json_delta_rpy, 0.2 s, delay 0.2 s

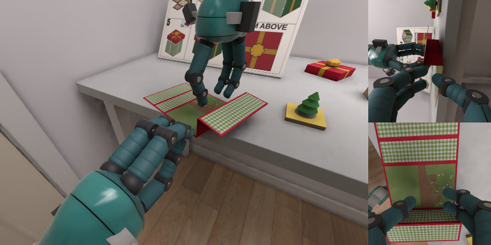R 451 -6 40, 0 0 -100, 76 -65 0, 40, tips 0 -29 146, 12 28 147, -12 28 146. L 334 41 27, 93 -38 0, 0 0 -100, 6, tips 0 12 145, 12 -11 146, -12 -12 146. Base. Head 8 38. Camera 188 12 172, 78 11 -62, 14 -99 0

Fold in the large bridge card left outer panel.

{"right": {"position": {"x": 0.4, "y": 0.6, "z": -8.5}}}
